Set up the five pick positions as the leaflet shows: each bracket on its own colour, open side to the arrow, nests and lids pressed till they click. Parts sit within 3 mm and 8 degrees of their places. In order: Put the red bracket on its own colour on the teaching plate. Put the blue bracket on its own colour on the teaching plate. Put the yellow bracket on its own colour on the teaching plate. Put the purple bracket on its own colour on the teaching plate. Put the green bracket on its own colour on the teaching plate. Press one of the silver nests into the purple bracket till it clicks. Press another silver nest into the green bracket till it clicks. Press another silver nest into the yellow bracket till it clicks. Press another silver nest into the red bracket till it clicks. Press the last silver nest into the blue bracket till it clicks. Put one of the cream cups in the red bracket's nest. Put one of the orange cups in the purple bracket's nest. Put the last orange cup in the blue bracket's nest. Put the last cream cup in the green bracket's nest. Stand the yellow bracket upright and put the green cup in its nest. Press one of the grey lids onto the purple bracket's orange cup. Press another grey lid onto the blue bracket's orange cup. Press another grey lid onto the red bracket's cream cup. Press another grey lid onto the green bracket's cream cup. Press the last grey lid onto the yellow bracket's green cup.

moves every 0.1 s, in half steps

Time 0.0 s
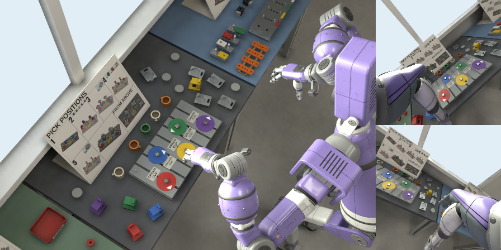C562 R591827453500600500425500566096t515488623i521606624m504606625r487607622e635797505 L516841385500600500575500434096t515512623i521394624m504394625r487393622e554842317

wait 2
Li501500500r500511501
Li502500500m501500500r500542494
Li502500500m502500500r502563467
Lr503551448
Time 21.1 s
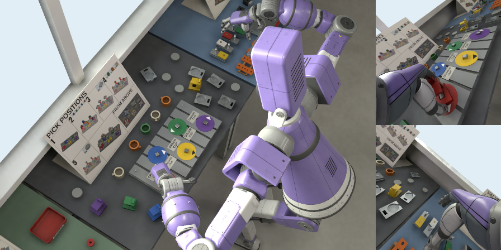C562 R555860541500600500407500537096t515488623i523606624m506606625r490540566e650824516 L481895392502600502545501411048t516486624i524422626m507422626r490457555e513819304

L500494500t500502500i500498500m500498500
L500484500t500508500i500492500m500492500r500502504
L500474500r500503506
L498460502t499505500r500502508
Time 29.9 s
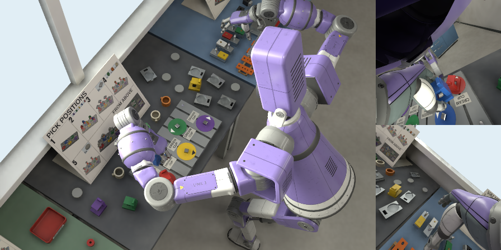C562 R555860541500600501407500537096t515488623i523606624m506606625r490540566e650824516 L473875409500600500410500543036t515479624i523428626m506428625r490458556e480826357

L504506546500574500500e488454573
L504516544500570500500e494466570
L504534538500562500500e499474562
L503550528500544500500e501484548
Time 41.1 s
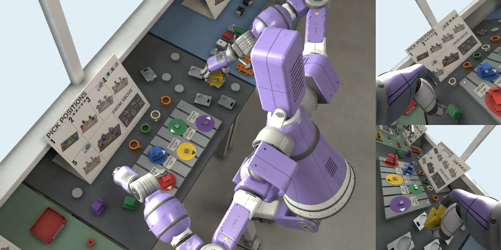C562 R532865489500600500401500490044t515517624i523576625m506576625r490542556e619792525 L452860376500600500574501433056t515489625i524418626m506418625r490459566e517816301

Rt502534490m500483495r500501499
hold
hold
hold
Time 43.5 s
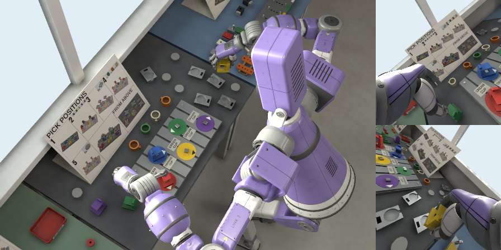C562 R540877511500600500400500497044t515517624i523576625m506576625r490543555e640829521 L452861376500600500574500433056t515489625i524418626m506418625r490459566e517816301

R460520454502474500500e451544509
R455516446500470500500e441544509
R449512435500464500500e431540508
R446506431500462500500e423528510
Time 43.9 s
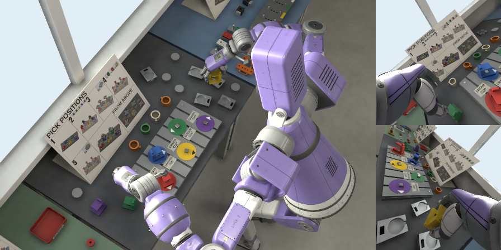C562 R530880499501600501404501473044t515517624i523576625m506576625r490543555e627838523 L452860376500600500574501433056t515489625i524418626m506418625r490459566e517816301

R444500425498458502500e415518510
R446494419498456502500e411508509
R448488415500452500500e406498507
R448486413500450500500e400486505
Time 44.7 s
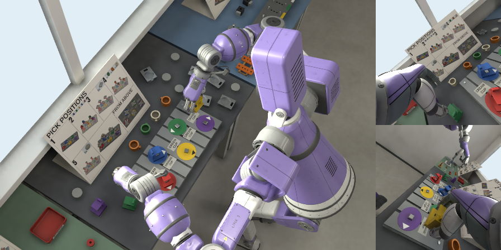C562 R510876463500600500448500415044t515517624i523576625m506576625r490543555e586834524 L452861376500600500574500433056t515489625i524418626m506418625r490459566e517816301

R476484425500442500500e409450477
R481488437500446500500e421450474
R487492451498452500500e433452472
R492494466498460500500e449458475
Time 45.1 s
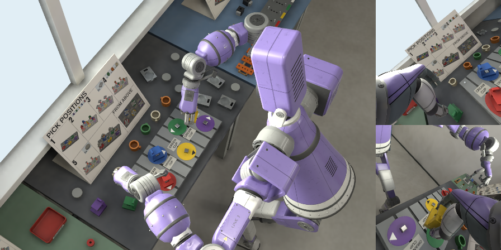C562 R507874451500600500484500401044t515517624i523576625m506576625r490543555e568823518 L452860376500600500574501433056t515489625i524418626m506418625r490459566e517816301

R493496478500466500500e459466478
R495496486500472500500e467470480
R496496492500476500500e473474483
R496496496500480500500e481478487
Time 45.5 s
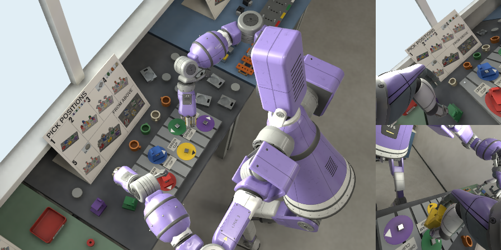C562 R505873448500600500504500400044t515517624i523576625m506576625r490543555e561817514 L452860376500600500574501433056t515489625i524418626m506418625r490459566e517816301

R496498498500486500500e488484491
R498498500500492500500
R500498500500494500500
Re500496500
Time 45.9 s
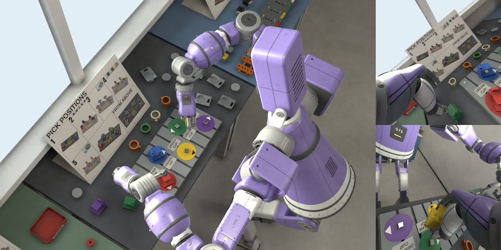C562 R505873448500600500511500401044t515517624i523576625m506576625r490543555e559815512 L452860376500600500574501433056t515489625i524418626m506418625r490459566e517816301

R500500500
hold
hold
R500494496500494500500
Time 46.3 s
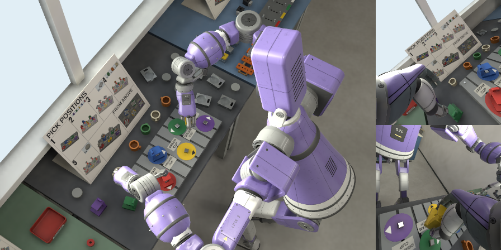C562 R505873448500600500511500401044t515517624i523576625m506576625r490543555e559814512 L452860376500600500574501433056t515489625i524418626m506418625r490459566e517816301

R499490490500486500500
R497496482500472500500
R495508472500456500500e456508460
R494520460500440500500e443514441
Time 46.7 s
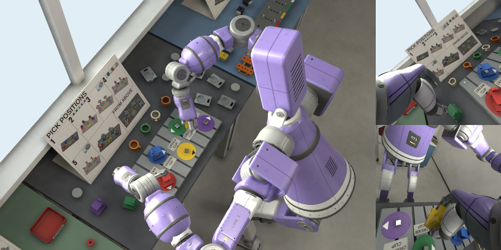C562 R505872444500600500531500405044t515517624i523576625m506576625r490543555e553815507 L452860376500600500574501433056t515489625i524418626m506418625r490459566e517816301

R493528452500430500500e436520425
R491534445500426500500e435522410
R491536445502426500500e441522403
R491536447502426500500e447530397
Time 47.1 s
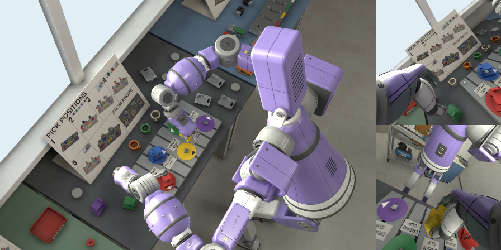C562 R503880432500600500580500440044t515517624i523576625m506576625r490543555e539820489 L452860376500600500574501433056t515489625i524418626m506418625r490459566e517816301

R493538450502426500500e457536396
R494538460500440502500
R498536470500454502500
R499530484502472500500e496526458 L500500500
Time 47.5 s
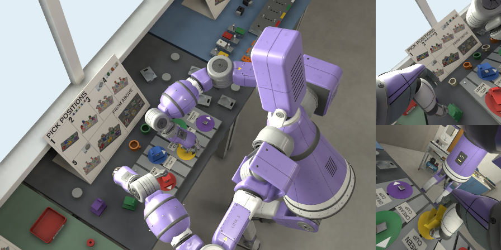C562 R502888424500600499597499477044t515517624i523576625m506576625r490543555e533827470 L452860376500600500574501433056t515489625i524418626m506418625r490459566e517816301

R500522492502486500500e499522476
R500514498e502514494
R500508500
hold
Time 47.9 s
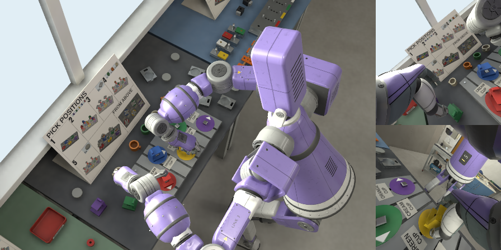C562 R502891423500600500598500480044t515517624i523576625m506576625r490543555e532830467 L452860376500600500574501433056t515489625i524418626m506418625r490459566e517816301

R500500500
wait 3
R498500500502498500500
R498504500
R500506500502498500500
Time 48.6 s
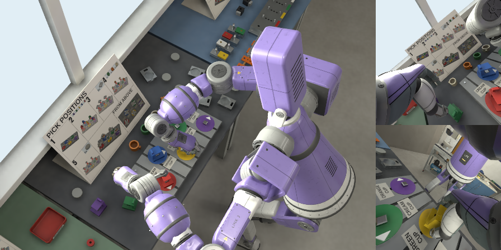C562 R501892423500600501598500481044t515517624i523576625m506576625r490543555e532830466 L452860376500600500574501433056t515489625i524418626m506418625r490459566e517816301

R500510500
R500510500
R500510500
R500510500
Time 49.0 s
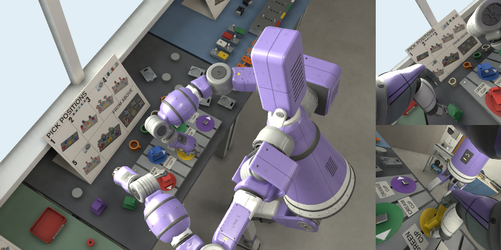C562 R502894423500600501598500481044t515517624i523576625m506576625r490543555e532832466 L452860376500600500574501433056t515489625i524418626m506418625r490459566e517816301

R498510500
R498510500
R498508502
hold
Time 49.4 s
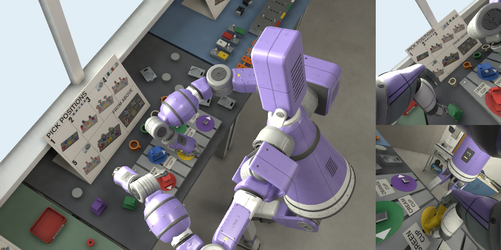C562 R501896423501600501598500481044t515518624i523576625m506576625r490543555e533833465 L452860376500600500574501433056t515489625i524418626m506418625r490459566e517816301

hold
Rt501518496i499490498m500491498 L488506497500498500500
R498500500t500500501i500499500m500499500 L474514493500496500500
R498498500t500499500i500501500m500501500 L459524488500494500500
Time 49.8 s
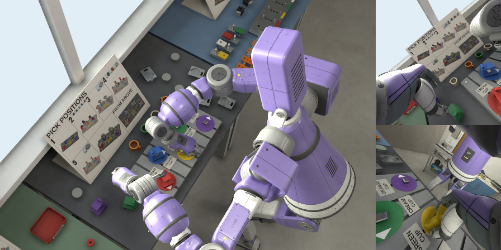C562 R501896423500600502598500481045t515517624i523577625m506577625r490543555e533833465 L450862375500600500575501434056t515489625i524418626m506418625r490459566e516816302

R500498500t500499500i500501500m500501500 L443530485500494500500
R500496500t500499500i500502500m500502500 L425542480498492500500
R500494502t500498500i500502500m500502500 L413550477498490500500
R502486506500504500500t500491500i500508500m500508500r500498504 L409554475500488500500
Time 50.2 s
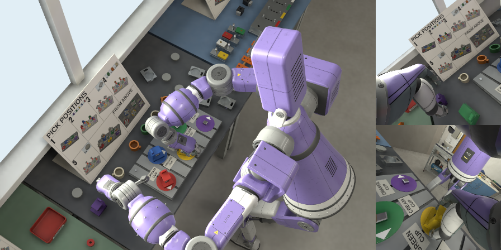C562 R501895423500600502598500481050t515514625i523580625m506580625r490543555e533832465 L435870371501600500579499438056t515489625i524418626m506418625r490459566e509815307

R505478514500512500500r500499505 L413554475500488502500
R512474531498524500500t500495500i500504500m500504500r500499505 L429550480500492502500
R522476547498538500500m500501500r500499506e525490587 L449544487500494502500
R531476568500556498500r500499505e544490614 L468534492
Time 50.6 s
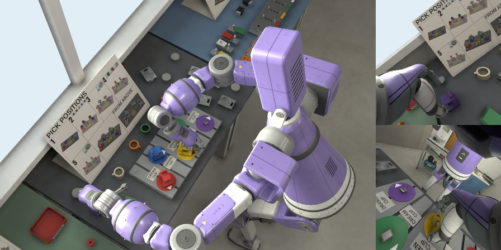C562 R504890429500600501593500464064t515507625i523586625m506586625r490541561e536830478 L419881367501600500583499444056t515489625i524418626m506418625r490459566e500816315

R538474578500566498500r500499504e563492627 L488522497
R542474586498570500500e581494630 L498514498
R541472588498570500500r500500501e596492621 L500508500
R540476586498570498500r500500501e603490605 L500504500
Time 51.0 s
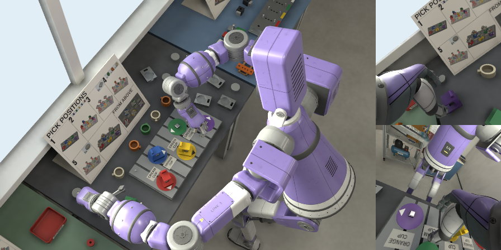C562 R512884447500600501565501424064t515507625i523586625m506586625r490540565e552828504 L418884367500600500583500444056t515489625i524418626m506418625r490459566e499816316

R537480588498572498500e613488596
R539480588498570500500e616488580
R541478588500570500500e623484568
R540478586500570500500e625482555
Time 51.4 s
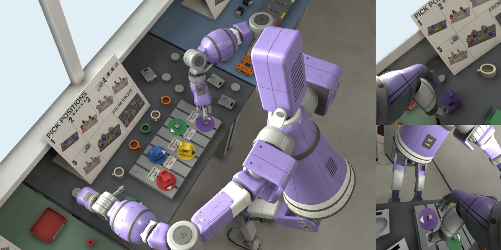C562 R521880466500600500518500402064t515507625i523586625m506586625r490540566e577825522 L418885367500600500583500444056t515489625i524418626m506418625r490459566e499816316

R539478588500572500500e630478543
R537478588498570500500e627478529
R538480584498568500500
R540480586500570498500
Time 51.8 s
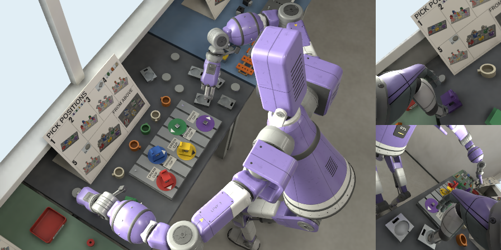C562 R529875484500600499465499406064t515507625i523586625m506586625r490540566e605821529 L418885367500600500583500444056t515489625i524418626m506418625r490459566e499816316

R542478584500570498500
R540476586500570500500
R539478588500570500500
R539478588500570500500
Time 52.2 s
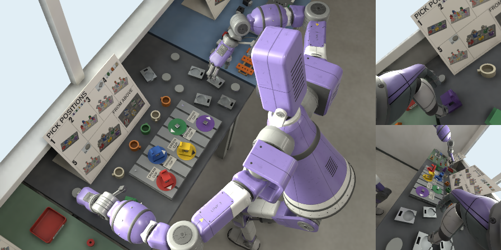C562 R538870503500600499423499436064t515507625i523586625m506586625r490540566e628817527 L418885367500600500583500444056t515489625i524418626m506418625r490459566e499816316

R541478590502570500500
R541478590502570500500
R539476588500572500500
R538478586500570500500
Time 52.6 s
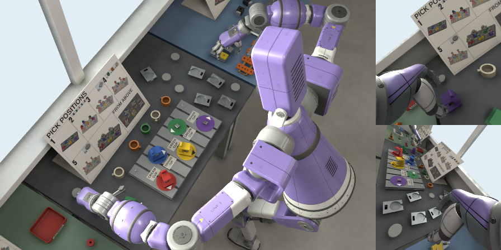C562 R546865522499600499401499484064t515507625i523586625m506586625r490540566e644814520 L418885367500600500583500444056t515489625i524418626m506418625r490459566e499816316

R538480582500568500500
R532482574502560500500
R523486555502546498500e514502493
R516490539500532498500e506506496 Le498496502
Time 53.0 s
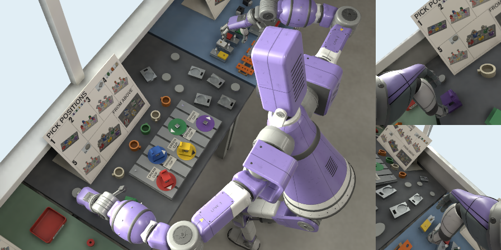C562 R553861537499600500404500527064t515507625i523586625m506586625r490540566e650813517 L418885367500600500583500444056t515489625i524418626m506418625r490459566e499816316

R511492527500522500500
R507496514500510500500
R504500506500504500500
hold
